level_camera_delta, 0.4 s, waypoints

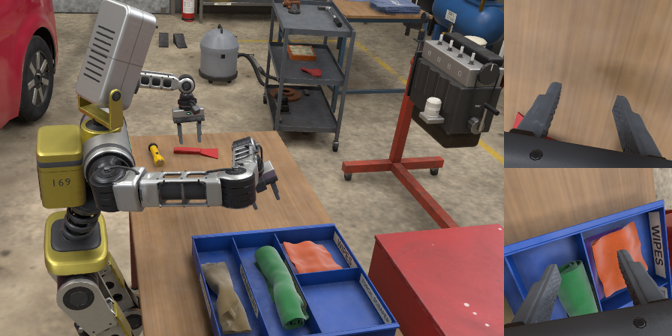R 111 939 1485, 36 91 21, 89 -40 21, 62. L -156 981 1934, 11 98 -15, -97 7 -22, 56. Base. Camera 1130, 4 49 87, 100 -7 0

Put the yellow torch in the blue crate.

R452494539502500498492 L396523620501499506500
